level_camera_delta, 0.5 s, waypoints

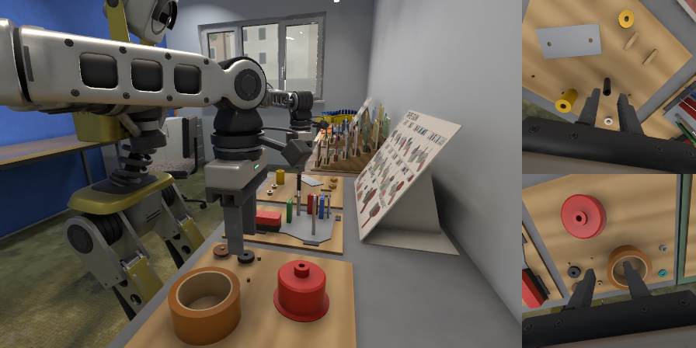R -31 200 341, 0 100 0, -29 0 -96, 44. L 124 238 840, 0 100 -1, 10 -1 -99, 28. Base. Camera 323, -1 30 95, 100 2 0

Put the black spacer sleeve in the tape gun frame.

R500500500 L500539503501506500500 B500500500
